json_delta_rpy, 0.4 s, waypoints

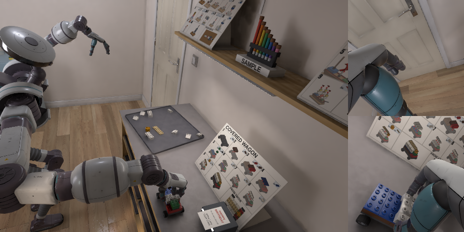R 623 -801 77, 1 0 -100, 99 -14 1, 36, tips 22 18 153, 21 96 154, 9 55 79. L 599 482 329, 0 0 -100, -98 -18 0, 119, tips 21 14 152, 30 -130 154, 6 -130 154. Camera 269 -1279 866, 46 71 -53, 87 -47 11

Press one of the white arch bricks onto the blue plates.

{"right": {"position": {"x": -0.4, "y": -1.2, "z": 1.7}, "rotation": {"roll": 0.0, "pitch": 0.2, "yaw": 0.0}, "grip": 0.18, "thumb": {"thumb_x": 1.7, "thumb_y": 29.7, "thumb_z": -5.7}, "index": {"index_x": 3.4, "index_y": -28.8, "index_z": -5.8}, "middle": {"middle_x": 0.0, "middle_y": 0.0, "middle_z": -0.1}}, "left": {"position": {"x": 0.6, "y": -0.9, "z": -0.1}, "rotation": {"roll": 0.2, "pitch": 0.1, "yaw": -0.4}}}
